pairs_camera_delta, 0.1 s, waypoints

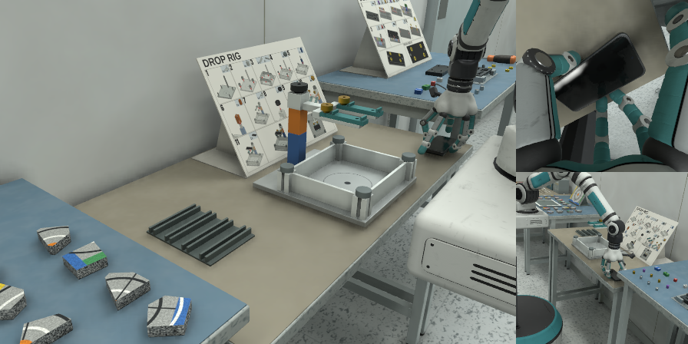R 510 -74 1220, 0 90 43, 78 27 -57, 47, tips 0 -56 147, 101 -33 137, 11 16 148, -12 15 148, -104 -34 137. Base. Camera 471, 0 -91 -42

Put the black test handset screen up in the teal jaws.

position x=+0 y=-9 z=-2 rotation rx=-0.4 ry=-0.5 rz=-0.3 grip=-15 thumb thumb_x=+0 thumb_y=+2 thumb_z=+0 index index_x=+0 index_y=-1 index_z=+0 middle middle_x=-1 middle_y=-2 middle_z=-1 ring ring_x=+1 ring_y=-4 ring_z=+0 little little_x=+0 little_y=+0 little_z=+0 | base forward=+0 left=+0 turn_left=+0.0
